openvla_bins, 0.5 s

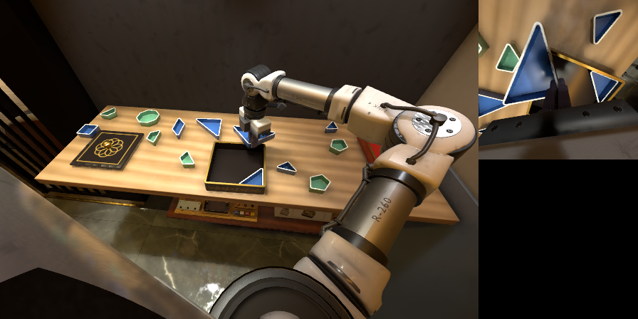R 47 -56 680, 0 67 75, 50 64 -58, 3. Base. Head 28 48. Camera 555, 0 -67 -74

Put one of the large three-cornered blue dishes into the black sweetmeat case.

99 155 117 128 108 106 1 128 128 128 128 128
